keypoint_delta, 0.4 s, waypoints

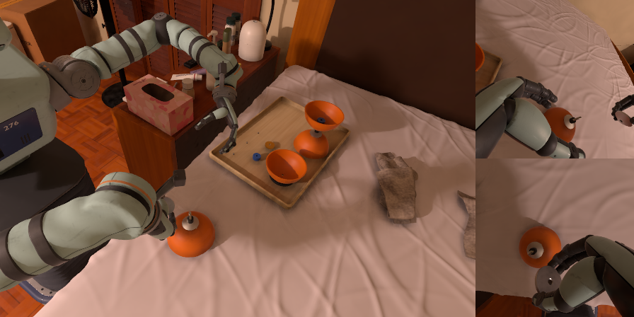R -103 497 309, -11 51 85, 29 83 -47, 37, tips 13 14 105, 18 63 105, 4 63 106. L -21 481 504, -59 26 -77, -76 -48 43, 70, tips 13 2 105, 18 -80 105, 3 -81 105. Base. Camera 687, 7 74 67, 100 -9 0

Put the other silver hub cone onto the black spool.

R517486523482555466487520474t500506500i500496499m500497499 L500500500496497502503502498t500499500i500500500m500500500
